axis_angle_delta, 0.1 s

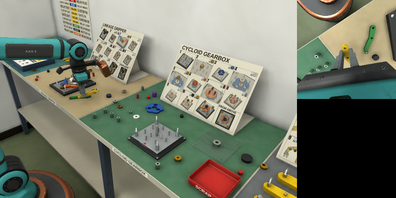R 429 -167 918, 0 0 -100, 57 82 0, 17. Base. Camera -370 -927 1498, 77 39 -50, 45 -89 0

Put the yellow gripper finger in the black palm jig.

position: 4.1 4.3 1.6; rotation: 0.00 0.01 1.00 7.5; gripper: 0.0
